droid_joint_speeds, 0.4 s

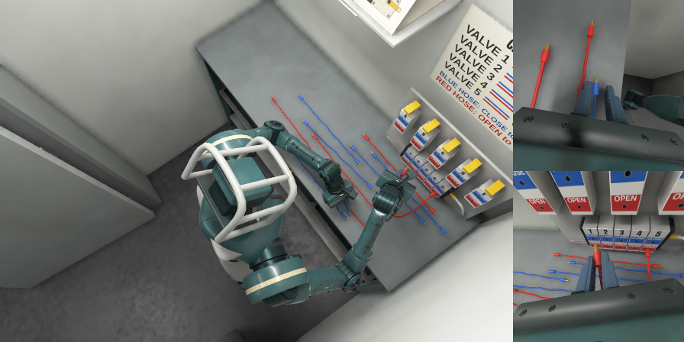R joints 42 9 -29 104 26 -83 8, 577 -31 214, 66 41 -63, 53 -85 2, 11. L joints 36 23 -59 112 51 -73 -11, 377 -47 48, 11 -57 -81, -98 -20 0, 21. Torso joints 443. Base. Camera 104 -274 1393, 1 36 -93, 93 -34 -12

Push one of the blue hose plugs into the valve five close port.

[0.34, -0.24, -0.03, -0.54, -0.50, -0.14, 0.46, 1.00, 0.00, 0.00, 0.00, 0.00, 0.00, 0.00, 0.00, 0.81, 0.000, 0.000, 0.000, 0.000]
